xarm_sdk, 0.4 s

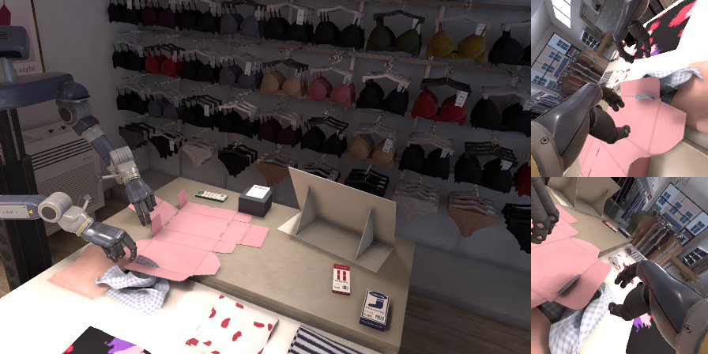R 697 -145 107, 22 16 -96, 89 36 27, 38, tips 15 21 124, 24 73 125, 6 74 125, -10 40 66, -21 39 59. L 613 29 124, 29 5 -95, -82 52 -23, 37, tips 15 -21 124, 24 -73 125, 6 -73 125, -10 -40 66, -22 -40 59. Base. Camera 1460 -783 820, -40 82 -41, 88 46 7
right.set_servo_cartesian([697.2, -145.1, 107.2, 164.5, -3.5, 113.1])
right.set_gripper_position(337)
right.move_thumb(15.2, 20.6, 124.4)
right.move_index(23.6, 73.5, 125.4)
right.move_middle(6.1, 73.8, 125.2)
right.move_ring(-9.8, 40.1, 65.9)
right.move_little(-21.3, 39.2, 59.4)
left.set_servo_cartesian([612.9, 29.2, 123.6, -166.7, 11.2, -119.5])
left.set_gripper_position(325)
left.move_thumb(14.8, -21.3, 124.3)
left.move_index(23.7, -72.9, 125.1)
left.move_middle(6.4, -73.0, 125.5)
left.move_ring(-9.8, -40.1, 66.0)
left.move_little(-21.8, -39.6, 59.4)
base.move(0.0, 0.0, 0.0)

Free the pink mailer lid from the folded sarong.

right.set_servo_cartesian([680.2, -117.2, 110.2, 165.1, 9.9, 135.6])
right.set_gripper_position(323)
right.move_thumb(15.2, 22.0, 124.4)
right.move_index(23.6, 71.7, 125.6)
right.move_middle(6.1, 72.3, 125.7)
right.move_ring(-9.8, 40.6, 66.3)
right.move_little(-20.8, 39.2, 59.7)
left.set_servo_cartesian([596.8, 78.8, 123.7, -173.8, 3.4, -94.6])
left.set_gripper_position(326)
left.move_thumb(14.9, -21.1, 124.3)
left.move_index(23.7, -72.5, 125.1)
left.move_middle(6.4, -72.6, 125.4)
left.move_ring(-9.8, -40.1, 65.9)
left.move_little(-21.6, -39.6, 59.5)
base.move(-0.2, 0.1, 0.0)
